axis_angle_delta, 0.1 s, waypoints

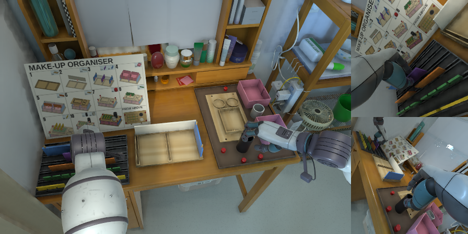R 526 -11 875, 39 7 -92, 80 48 38, 30, tips 21 32 153, 30 83 155, 6 83 154. L 744 547 810, 10 37 -92, -97 24 -1, 3, tips 21 -46 153, 30 -69 154, 6 -69 154. Base. Camera 223 442 1605, 55 -26 -79, -39 -92 4

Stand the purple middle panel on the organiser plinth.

right position: 0.0 0.0 0.1; thumb: 0.0 -0.1 0.0; index: 0.0 0.0 0.0; middle: 0.0 0.0 0.0
left position: 0.0 0.0 0.1; gripper: 0.0; thumb: 0.1 -1.0 -0.3; index: 0.0 0.6 -0.2; middle: 0.0 0.3 -0.2
base: 0.0 0.0 0.0
